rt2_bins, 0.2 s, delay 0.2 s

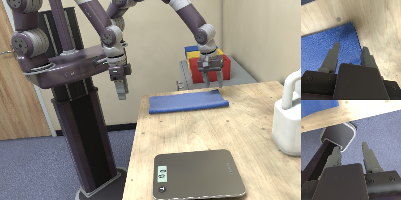R 345 6 1016, 0 1 -100, 68 -73 -1, 48. L 522 355 966, 5 18 -98, 96 28 10, 48. Camera 1069 -445 1359, -71 57 -42, 67 73 -14

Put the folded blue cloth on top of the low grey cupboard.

0 127 118 129 128 128 128 126 134 123 124 117 128 154 124
